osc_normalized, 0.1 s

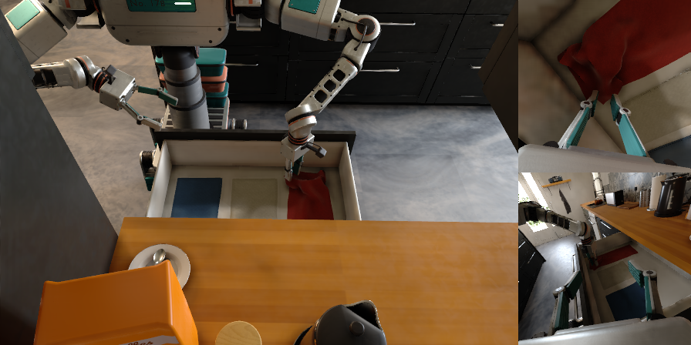R 432 31 1035, 23 90 -36, 97 -26 -2, 100. L 420 427 751, -2 -2 -100, 71 -71 0, 29. Camera 1275 317 1791, -63 -1 -77, -1 100 0

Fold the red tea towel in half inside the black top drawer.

[0.000, 0.000, 0.000, 0.000, 0.000, 0.000, -0.39, 0.001, -0.002, -0.038, 0.000, 0.000, 0.000, 0.60]
